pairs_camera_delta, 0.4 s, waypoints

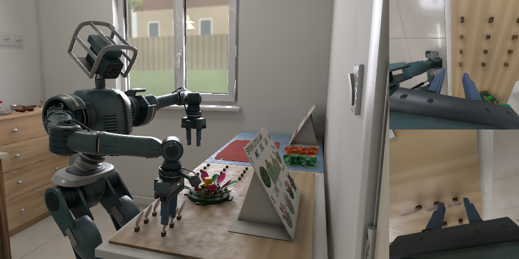R -77 258 1003, -6 98 20, -34 16 -93, 44. L -4 65 1610, 1 99 17, 84 9 -53, 41. Base. Camera 496, 0 -99 -17

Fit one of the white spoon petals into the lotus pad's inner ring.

R: position x=-1 y=+12 z=+2 rotation rx=+0.0 ry=+0.0 rz=-0.1 | L: position x=+0 y=+0 z=+0 | base forward=+0 left=+0 turn_left=+0.0
